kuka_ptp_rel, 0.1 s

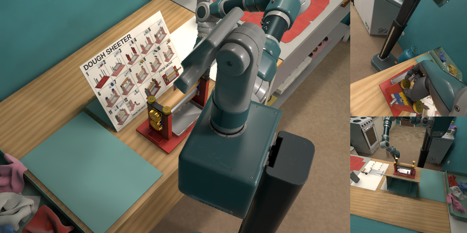R joints 28 102 -64 92 136 -75 -130, 257 -477 196, -1 0 -100, -24 97 0, 12, tips 9 27 124, 21 63 125, 6 44 69, -10 42 61, -22 41 55. Torso joints 843. Base. Camera -39 460 1220, 25 -55 -80, -91 -41 0

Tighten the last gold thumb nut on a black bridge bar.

GRIP(0.0)
SET_index({index_x -1.4, index_y 0.0, index_z 0.0})
